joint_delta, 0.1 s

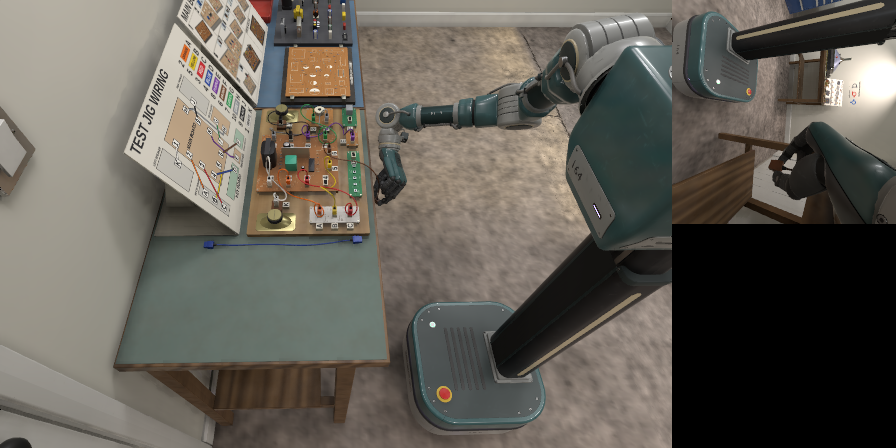R joints -12 37 9 74 -88 89 7, 336 -324 666, 55 43 -72, -63 77 -2, 3, tips 15 34 124, 16 59 125, 7 45 63, -10 42 56, -22 41 51. Torso joints 706. Base. Camera 485 376 1550, -3 -57 -82, -100 2 1

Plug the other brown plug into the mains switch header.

R479504516523513502509497t501515495i502485494m500500500r500501499l500501499 B500500500
